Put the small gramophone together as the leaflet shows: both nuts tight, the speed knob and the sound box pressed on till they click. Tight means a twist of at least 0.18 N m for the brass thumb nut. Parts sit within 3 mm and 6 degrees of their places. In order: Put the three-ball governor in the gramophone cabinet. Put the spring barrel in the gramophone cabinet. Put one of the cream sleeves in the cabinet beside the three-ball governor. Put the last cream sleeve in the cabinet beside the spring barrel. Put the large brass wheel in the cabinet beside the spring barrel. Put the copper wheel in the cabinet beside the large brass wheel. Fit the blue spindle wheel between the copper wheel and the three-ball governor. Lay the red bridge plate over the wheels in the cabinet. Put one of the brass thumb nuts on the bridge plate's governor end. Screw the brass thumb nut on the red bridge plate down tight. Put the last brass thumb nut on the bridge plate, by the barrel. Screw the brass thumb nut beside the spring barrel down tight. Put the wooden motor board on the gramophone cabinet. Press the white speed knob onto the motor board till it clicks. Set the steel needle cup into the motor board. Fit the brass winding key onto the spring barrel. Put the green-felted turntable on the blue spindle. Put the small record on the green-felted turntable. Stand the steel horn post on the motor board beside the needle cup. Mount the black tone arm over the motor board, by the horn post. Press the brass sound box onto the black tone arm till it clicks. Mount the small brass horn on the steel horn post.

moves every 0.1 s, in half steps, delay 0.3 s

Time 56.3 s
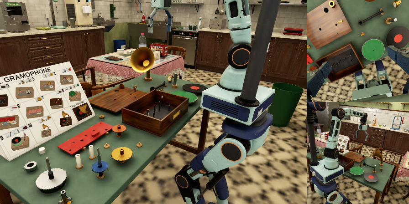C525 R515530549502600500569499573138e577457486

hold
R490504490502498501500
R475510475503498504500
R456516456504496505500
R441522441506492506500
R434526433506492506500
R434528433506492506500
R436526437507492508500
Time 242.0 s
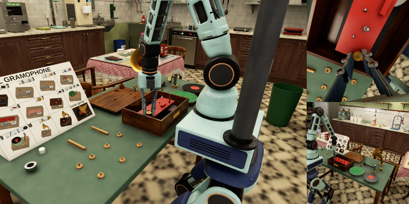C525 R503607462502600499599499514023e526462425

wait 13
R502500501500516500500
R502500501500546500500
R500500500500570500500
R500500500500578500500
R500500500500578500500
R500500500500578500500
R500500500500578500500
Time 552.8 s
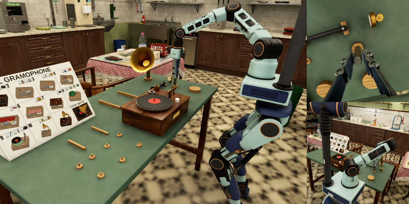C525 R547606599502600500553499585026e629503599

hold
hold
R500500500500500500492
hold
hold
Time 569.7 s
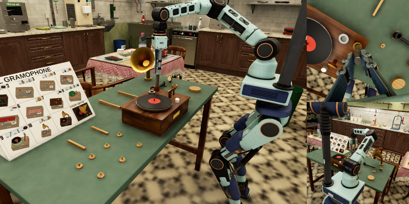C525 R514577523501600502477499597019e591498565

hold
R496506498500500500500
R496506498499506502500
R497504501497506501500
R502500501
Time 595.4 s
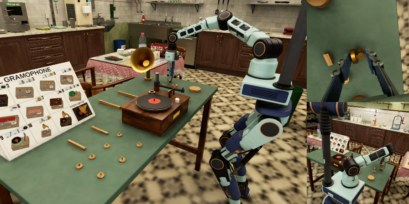C525 R541616624502600500553499585039e620516602

R500500500500500500461
hold
hold
hold
hold
hold
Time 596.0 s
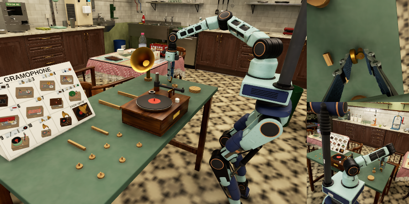C525 R541616624502600500553499585033e620516602

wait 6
R500498500
R500494500
R498490499
R498488499
R498484499
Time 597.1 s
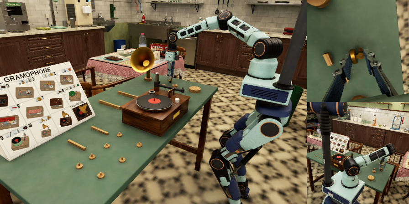C525 R541616624502600500553499585032e620516602

R499480497
R499478497
R499474497
R503468490
R508462477
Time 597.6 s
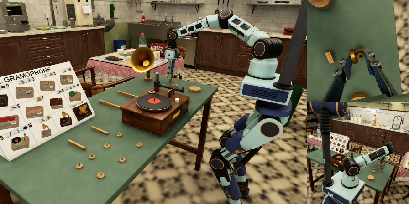C525 R541612623502600500553499585032e621514601

R511450463e521464491
R510440451
R508446443
R505456432
R506468426
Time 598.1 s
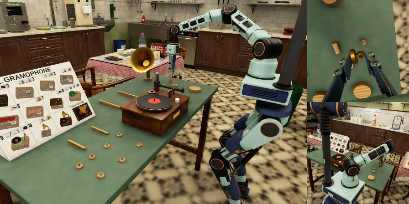C525 R542601617502600501553499585032e624507599

R507476420e509466482
R507482420
R506484421498498499500
R506484417
R508484413
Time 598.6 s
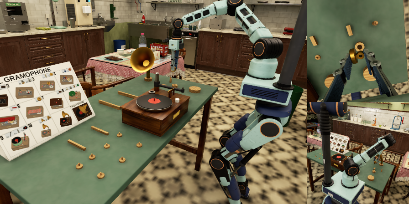C525 R544591597502600501553498585032e628495593

R507484415e500476475
R508486418
R508486418
R506486412
R506484412e489480474
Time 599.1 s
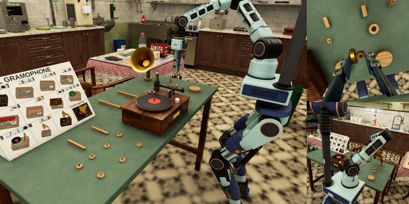C525 R546587574502600501552499585032e627486586

R506482417
R505482419
R503482413
R504482416e486486472
R508482418
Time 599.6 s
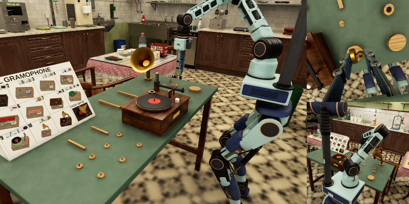C525 R548582551502600500552499585032e625479577

R506486417
R501490417
R497494417e470498471
R492498417
R490500417
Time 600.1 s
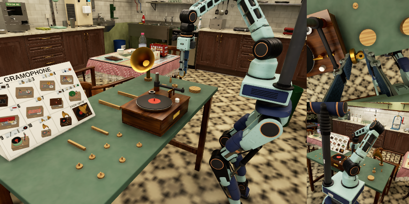C525 R549578527502600500552499585032e620474567

R486502420e458508468
R489504440
R491504461
R496500482
hold
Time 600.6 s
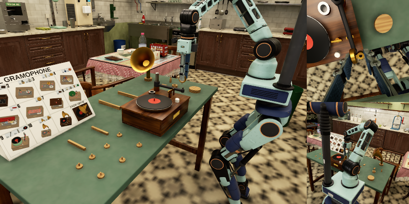C525 R546578505502600500552498585032e610475558

hold
hold
R500500500
R501504498
R502510496
R502512496
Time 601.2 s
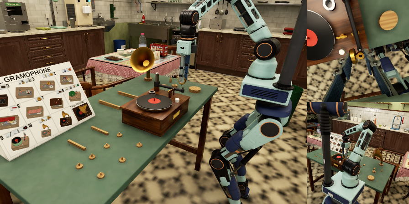C525 R546578501502600500552499585032e607476555

R501512498
R500510500
R500510500
R501512498
R501512498
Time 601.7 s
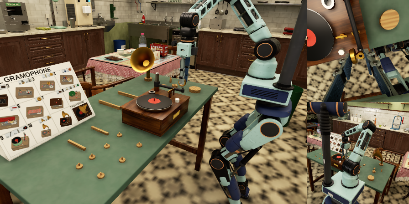C525 R546581501502600500552499585032e606476555

R502510501
R501510503
R500510500
R498510499
R498510499e493508505
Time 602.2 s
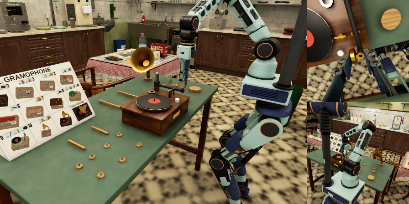C525 R546584501502600500552499585032e604477555

hold
R500502500
hold
hold
hold
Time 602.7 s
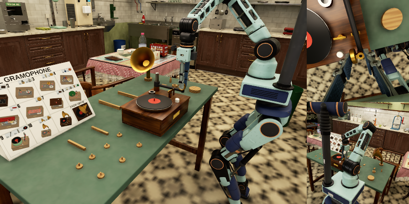C525 R546586501502600500552499585032e603479555

R500500500
R500502500
hold
R500502500
R500502500
R500502500
R500502500
R500502500
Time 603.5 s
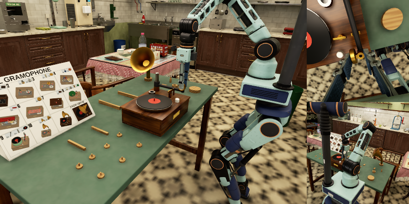C525 R546587501502600500552499585032e603479555

R500502500
R500502500
R500502500
R500502500
R500504500
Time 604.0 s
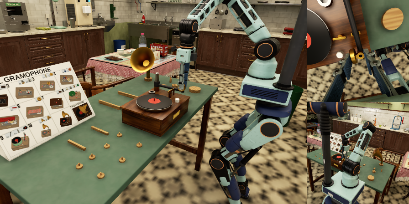C525 R546587501502600500552499585032e602479555

R500504500
R500504500
hold
R500502500
R500504500
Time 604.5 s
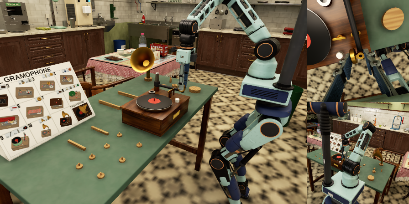C525 R546588501502600500552499585032e602479555

hold
R499502502
R500502500
R500504500
hold
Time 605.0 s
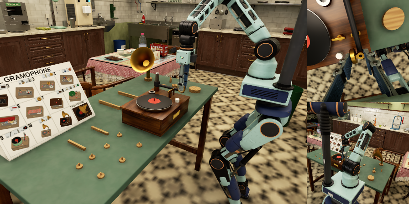C525 R546589501502600500552499585032e602480555

R500502500
R500502500
R501502498
R501502498
R500504500
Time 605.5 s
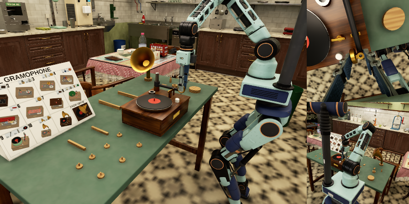C525 R546590501502600500552499585032e601480555

R500504500
R500506500
hold
hold
R500500500
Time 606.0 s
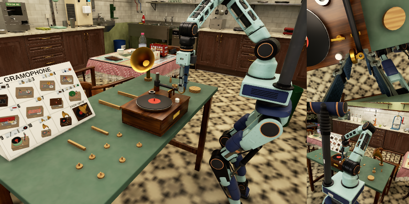C525 R546591501502600500552499585032e601480555

hold
hold
hold
hold
hold
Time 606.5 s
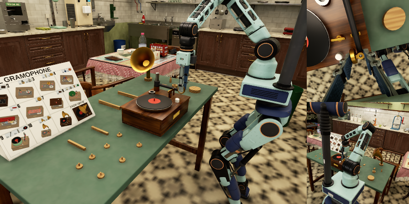C525 R546591501502600500552499585032e601480555

hold
R502500501
R501498503
hold
R500498500500500500500
R500496500
hold
R500496500
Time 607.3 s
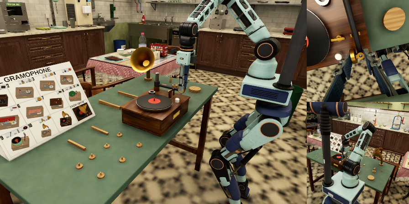C525 R546590501502600500552499585032e601480555

R500496500
R500494500
hold
hold
hold
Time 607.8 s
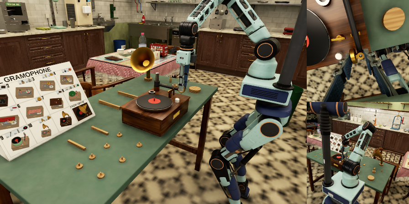C525 R546590501502600500552499586032e602480555

hold
R499502502
hold
R500502500
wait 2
R500500500
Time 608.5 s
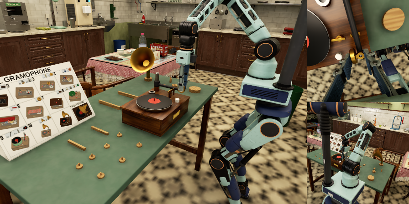C525 R546590501502600500552499585032e602480555

hold
hold
hold
R500500500500500500515
R500500500500500500513
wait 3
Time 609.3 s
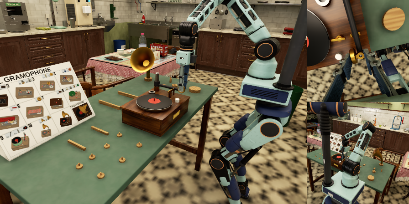C525 R546590501502600500552499585034e601480555

hold
R501486498
R501470498
R500456500
R499448502
R499458502
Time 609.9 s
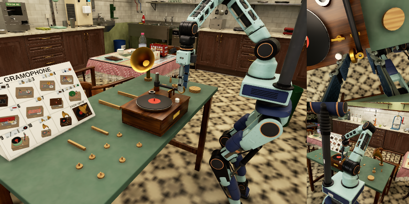C525 R546589501502600500552499585045e602479555

R502476501e509496505
R500490500
hold
hold
R505496521501500503504
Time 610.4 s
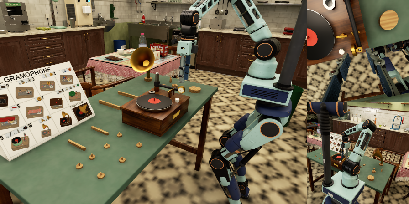C525 R546578501502600500552499585045e607475555

R512490545503498506500
R518486568505496507500
R517486582504496509497e566476524
R517490591506498510500
R517494591506498510500e568480518
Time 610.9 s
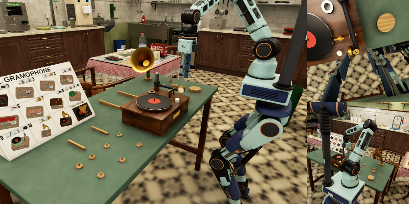C525 R547577506500600501551499586049e612473556

R510498587508496511500
R502502590508496511500
R494508592509496514500e542496515
R487512593509496516500
R483516591509498516500
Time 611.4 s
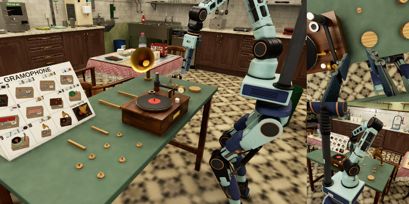C525 R551574529489599506549500587046e630467561

R481518590509498516500
R482518588508496515500e519508519
R482516588508496515500
R482516588509498516500
R481518587508498518500e509510516
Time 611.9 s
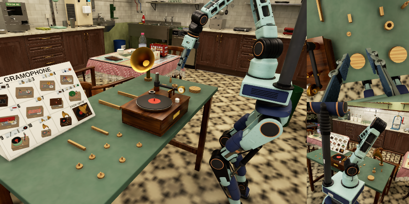C525 R548578555475596513546500589046e640466565

R481520587508496518500
R481520590509496516500
R481518587509498516500e499514522
R481518592508498518500
R479518591508498518500
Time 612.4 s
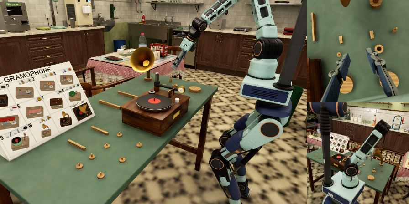C525 R544583579460590518542500591046e643470572

R476518587509498516500e498532542
R470522577508498515500
R462526575508498515500
R450532564507500513500
R441538559504500509500
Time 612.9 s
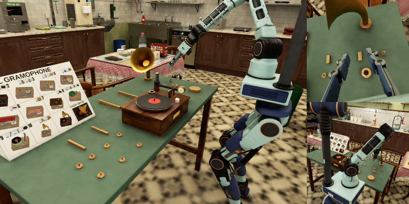C525 R538589603446581524539499592046e643476580

R433544553502500508500
R430546546502502508500
R428546541505502507500
R432544538505502507500
R448534529
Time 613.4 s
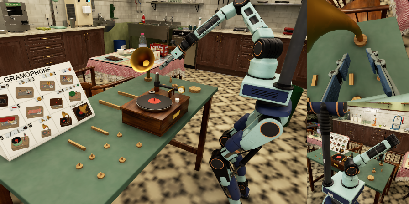C525 R525598621438574526538500593046e639495597

R468522517503500504500
R482508504
hold
R498500499
hold
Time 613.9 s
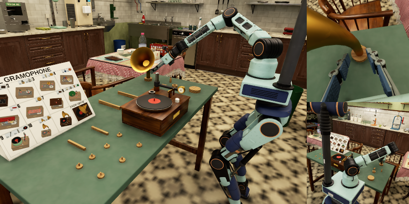C525 R510609629435571528538499592046e629512603

hold
R497504501
R494508503
R493510505497500501500
R494508503499500502503
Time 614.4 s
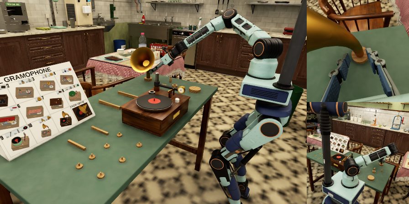C525 R509609630434570528538499592046e628513603

R494508503500500500503
R494508503500500500503
R492508502500500500495
R494510503
R494508503500500500494
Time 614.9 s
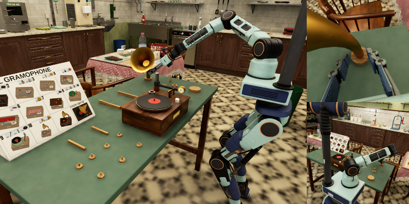C525 R508611631434570528539500592049e627515604

R494508503
R494508503
R494508503
R494508503
R494508503
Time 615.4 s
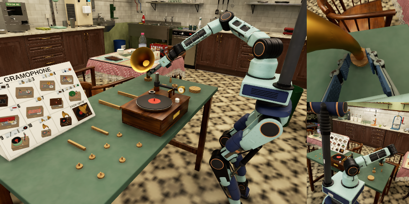C525 R506614632434570528538500592043e625518604

R494506503
R492506502
R492506502500500500503
R492508502500500500503
R494506503500500500496
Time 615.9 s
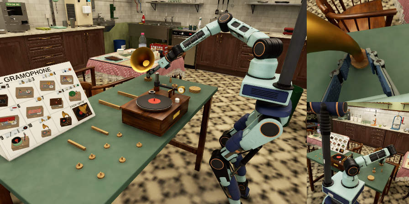C525 R504616633434570528539500592043e623520604

R496506503
R496504503
hold
hold
hold
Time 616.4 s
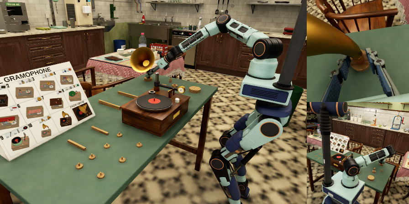C525 R502618633434570527538500592040e620521603

hold
hold
R500500500500500500460
hold
hold
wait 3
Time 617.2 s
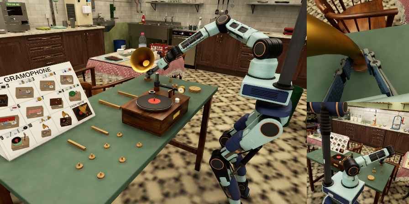C525 R502618633434570527538500592029e620521603

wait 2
R500498500
hold
R500494500
R500492500
R502490501
R502490501
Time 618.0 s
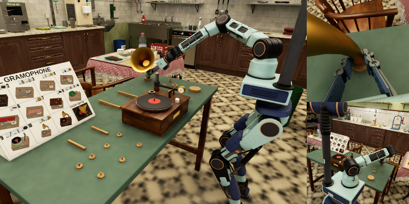C525 R502618633434570528538500592028e620521603

R502490501
R500488500
R499486502
R500486500
R502488501
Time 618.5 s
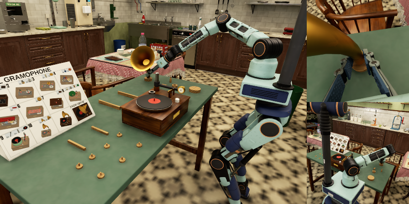C525 R502616633434570528539500592028e620519602

R502488501e498488495
R502488501
R502488501
R501488503
R499488502
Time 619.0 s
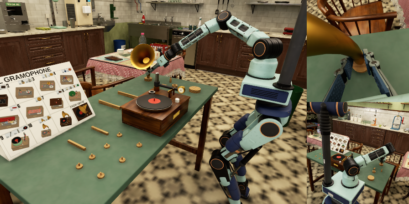C525 R502612633434570527538500592028e619516601

R499486502
R500488500
R501490498
R501488498
R501486498
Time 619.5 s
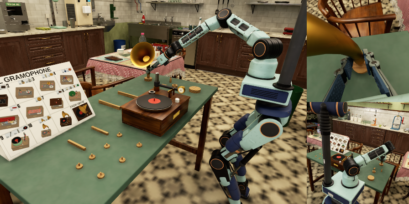C525 R502609634434570528539500592028e619513599

R499486497
R498488499
hold
hold
hold
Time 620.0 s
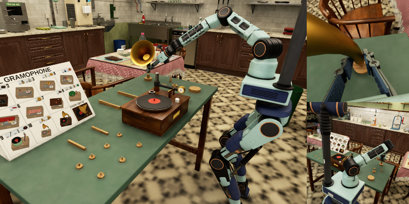C525 R502606634434570528538500592028e619510598

R505486491
R507472479
R511458467500498500500
R512448461500496500500
R513446459
